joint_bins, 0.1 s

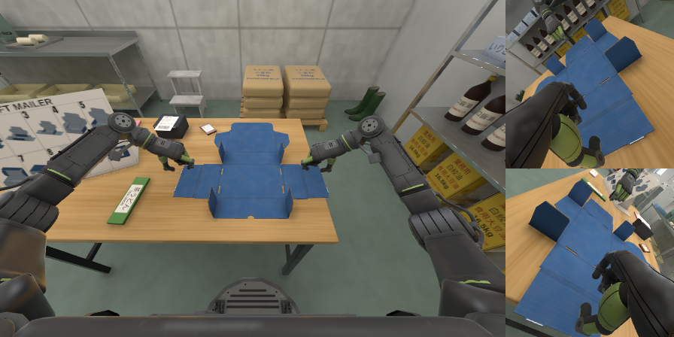R joints 47 39 -31 76 92 -90 -67, 509 -228 54, 0 11 -99, 5 99 11, 26, tips 16 19 106, 16 76 108, 7 44 74, -10 40 66, -22 40 59. L joints 61 50 -57 72 113 -82 -76, 506 261 63, -1 -13 -99, 0 99 -13, 30, tips 16 -16 107, 16 -78 108, 7 -44 74, -10 -40 66, -22 -39 59. Torso joints 351. Base. Head 0 49. Camera 101 0 537, 66 0 -75, 0 -100 0

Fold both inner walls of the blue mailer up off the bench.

126 129 129 121 128 128 119 77 128 128 128 128 128 128 128 128 128 128 128 128 128 128 128 125 126 128 121 127 128 121 80 128 128 128 128 128 128 128 128 128 128 128 128 128 128 128 128 128 128 128 128 128
